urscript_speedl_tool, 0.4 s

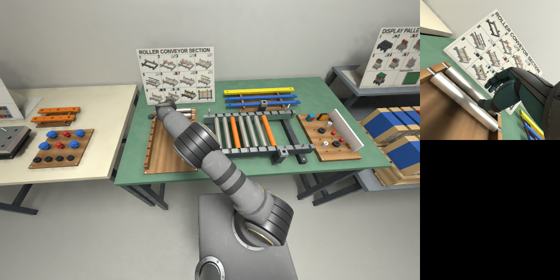R -198 574 595, -1 94 34, -5 -34 94, 26, tips 13 20 104, 20 58 105, 6 59 106. Base. Camera 1466, 0 82 57, 100 0 0

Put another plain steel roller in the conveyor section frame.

speedl(in_tool([0.003, -0.005, 0.013, 0.00, 0.00, 0.00]), a=5)
rq_move(172)
set_thumb([0.000, 0.000, 0.000])
set_index([0.000, 0.000, 0.000])
set_middle([0.000, 0.000, 0.000])
set_base([0.000, 0.000, 0.000])
